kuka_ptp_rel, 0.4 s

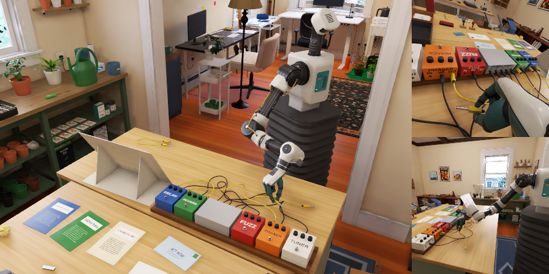R joints -4 40 102 0 -90 112, 386 -539 73, 31 -4 -95, -17 -99 -1, 1, tips 13 34 124, 18 55 126, 6 45 62, -10 42 56, -22 42 51. Torso joints 430. Base. Camera 1299 -1405 1051, -76 43 -48, 49 87 0

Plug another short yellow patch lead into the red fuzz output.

PTP_REL {A1 1.45, A2 0.25, A3 -1.29, A4 0.47, A5 -7.67, A6 11.77}
GRIP(0.0)
